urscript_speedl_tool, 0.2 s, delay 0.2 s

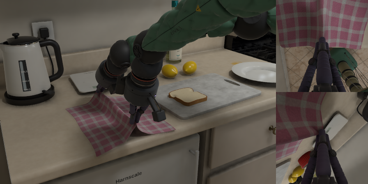R -143 391 953, -39 68 62, -91 -36 -18, 3. L -19 387 718, -18 92 34, 55 -19 81, 3. Camera 443, -1 39 92, 100 2 0

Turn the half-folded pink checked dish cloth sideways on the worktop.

speedl(in_tool([-0.142, 0.044, -0.148, 0.08, -0.05, 0.23]), a=5) # right
rq_move(255) # right
speedl(in_tool([0.088, 0.020, -0.200, 0.05, 0.04, 0.25]), a=5) # left
rq_move(250) # left
